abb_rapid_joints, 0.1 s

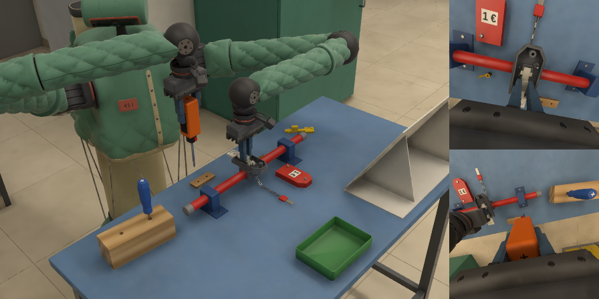R joints 123 30 -92 109 -59 94 -118, 609 2 290, -1 0 -100, 30 -95 -1, 42. L joints 104 52 -91 127 -78 93 -88, 595 177 92, 0 0 -100, 29 -96 0, 11. Torso joints 455. Base. Camera 1709 -428 959, -75 36 -56, 46 89 -5
T_ROB_R: MoveAbsJ [122.7,30.3,-91.9,109.3,-58.5,94.1,-117.6], vmax, fine, tool0;
T_ROB_R: g_MoveTo 41.9;
T_ROB_L: MoveAbsJ [104.1,52.2,-91.1,126.9,-77.7,92.7,-88.2], vmax, fine, tool0;
T_ROB_L: g_MoveTo 11.0;
Set_torso [455.2];
Set_base [0.0,0.0,0.0];

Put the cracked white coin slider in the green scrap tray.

T_ROB_R: MoveAbsJ [122.7,30.3,-91.8,109.3,-58.5,94.1,-117.6], vmax, fine, tool0;
T_ROB_R: g_MoveTo 31.8;
T_ROB_L: MoveAbsJ [104.3,52.2,-90.9,126.8,-77.4,92.9,-88.3], vmax, fine, tool0;
T_ROB_L: g_MoveTo 0.0;
